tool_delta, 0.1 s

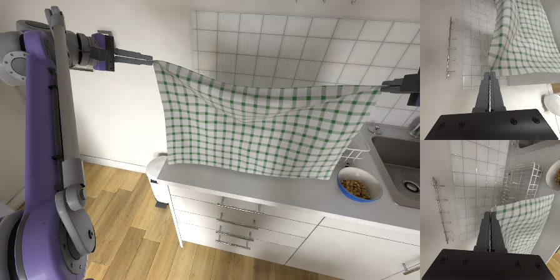R 426 242 439, 14 50 86, -11 87 -49, 2. L -179 235 578, 72 38 58, -10 88 -45, 2. Camera 707, 0 69 72, 100 0 0

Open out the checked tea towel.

R500500500500500500498 L500500500499500499498
